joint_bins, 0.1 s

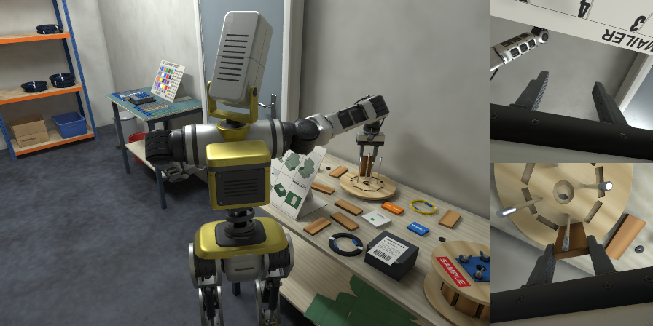R joints -59 109 24 57 119 -67 -10, 382 -632 916, -1 -1 -100, 26 97 -1, 45. L joints 48 1 -79 122 -11 -54 54, 311 -224 1121, 50 -87 0, 87 50 0, 65. Torso joints 438. Base. Camera -932 86 1620, 88 -11 -46, -13 -99 -2

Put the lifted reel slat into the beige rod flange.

129 128 128 129 127 127 128 82 128 128 128 128 128 128 128 151 128 128 128 128
